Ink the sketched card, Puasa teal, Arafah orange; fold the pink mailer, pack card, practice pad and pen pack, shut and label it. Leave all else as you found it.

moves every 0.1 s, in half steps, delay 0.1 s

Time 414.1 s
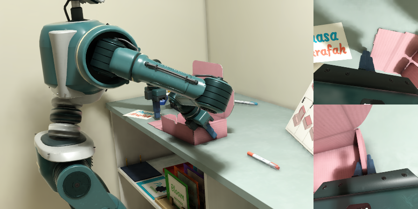C515 R537635623553579531551500414009e529576536 L485637701500600499551499414000e419567733

hold
L503506500
L506514500
L506514497
L504510496
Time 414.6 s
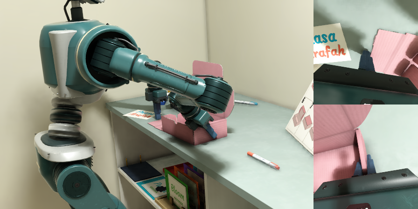C515 R537635623553579531551500414009e529576536 L486639701500600499551499414000e420568732

L503504494
L504502493
L507504490500500500500
L507502490
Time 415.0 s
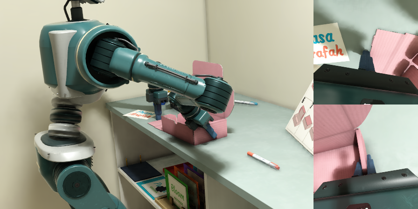C515 R537635623553579531551500414009e529576536 L487639700500600499551500414000e421569732

L504500493
L504496493
L504494493
L504490493
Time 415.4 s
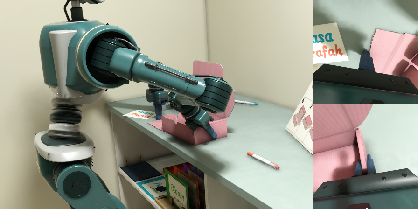C515 R537635623553579531550500414009e529576536 L487639699499600500551500414000e422569732

L502486493
L503484492
L504484493
L506484492
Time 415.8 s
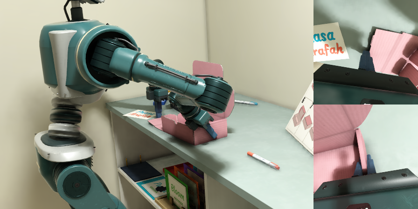C515 R537635623553579531550500414009e529576536 L487636699500600500551500414000e422568732

L506482492
L504482490
L507482487
L507482485
